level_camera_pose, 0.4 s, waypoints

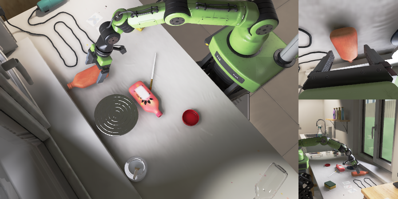R -186 1040 555, -36 91 -22, 52 0 -86, 94. Camera 1844, 4 92 38, 100 -5 0
R454760389464591478552500414094

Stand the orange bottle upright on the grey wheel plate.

R450768387464591479551500414094
